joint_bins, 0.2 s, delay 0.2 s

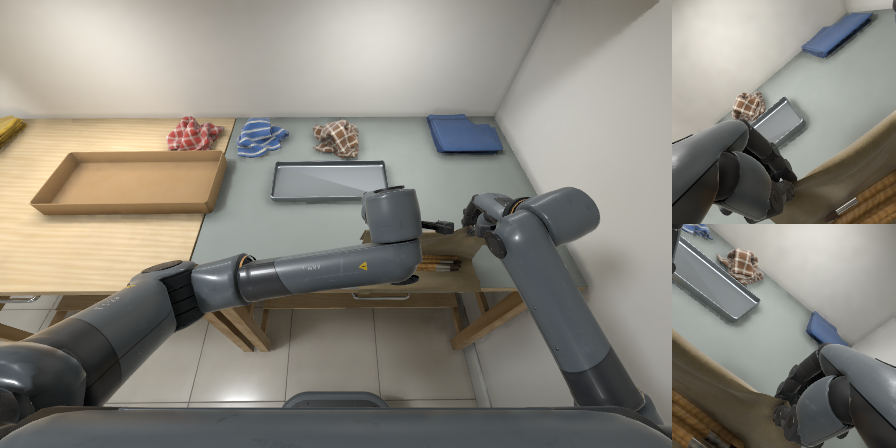R joints -10 34 -6 132 19 -78 24, 472 -297 114, 1 0 -100, 100 0 1, 0, tips 18 47 120, 25 59 124, 6 54 123, -14 43 57. L joints 42 15 -68 107 7 -98 80, 475 -97 118, 1 0 -100, -100 0 -1, 0, tips 18 -48 120, 25 -59 125, 6 -54 123, -14 -43 56. Torso joints 664. Base. Head 0 54. Camera 122 0 629, 58 0 -81, 0 -100 0

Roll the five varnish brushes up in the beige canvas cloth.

133 126 126 120 125 136 128 0 128 128 128 128 128 128 128 128 128 128 128 128 129 128 128 121 125 136 128 0 128 128 128 128 128 128 128 128 128 128 128 128 128 128 128 128 128 128
